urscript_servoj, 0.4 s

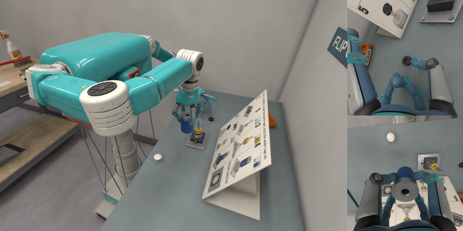R joints 92 34 -70 98 -84 93 -143, 416 -50 1080, 1 0 -100, 70 72 1, 44, tips 0 -28 123, 28 0 123, 0 30 123, -29 0 123. L joints -1 62 -25 134 -153 48 -55, 400 283 916, 69 -31 -65, -40 -92 2, 36, tips 0 25 123, 98 0 106, 0 -25 123, 17 0 79. Torso joints 504. Base. Camera 611 -556 1481, -36 73 -58, 90 44 0
servoj([1.5973, 0.5938, -1.2172, 1.7126, -1.4682, 1.6199, -2.4955]) # right
rq_move(166) # right
set_thumb([0.000, -0.028, 0.123]) # right
set_index([0.028, 0.000, 0.123]) # right
set_middle([0.000, 0.030, 0.123]) # right
set_ring([-0.029, 0.000, 0.123]) # right
servoj([-0.0113, 1.0780, -0.4435, 2.3303, -2.6683, 0.8431, -0.9620]) # left
rq_move(181) # left
set_thumb([0.000, 0.025, 0.123]) # left
set_index([0.098, 0.000, 0.106]) # left
set_middle([0.000, -0.025, 0.123]) # left
set_ring([0.017, 0.000, 0.079]) # left
set_torso([0.504])
set_base([0.000, 0.000, 0.0000])

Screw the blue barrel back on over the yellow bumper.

servoj([1.6861, 0.2957, -1.2320, 1.3907, -1.4863, 1.6150, -2.6493]) # right
rq_move(196) # right
set_thumb([0.000, -0.016, 0.118]) # right
set_index([0.010, -0.003, 0.116]) # right
set_middle([-0.001, 0.014, 0.116]) # right
set_ring([-0.011, -0.003, 0.117]) # right
servoj([-0.0274, 1.0728, -0.4387, 2.3138, -2.6799, 0.8366, -0.9564]) # left
set_ring([0.017, 0.000, 0.080]) # left
set_base([0.000, 0.000, -0.0001])
